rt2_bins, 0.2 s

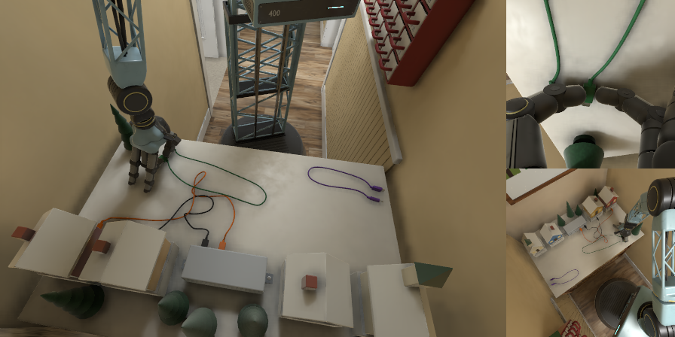R 401 -488 12, 0 0 -100, 77 -64 0, 10, tips 0 -18 157, 30 119 162, 0 16 160, -30 118 162. Base. Camera 923 -321 676, -52 15 -84, 24 97 2

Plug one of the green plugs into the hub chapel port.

0 130 126 129 128 128 121 233 128 128 128 128 127 129 128 128 128 128 128 128 128 128 128
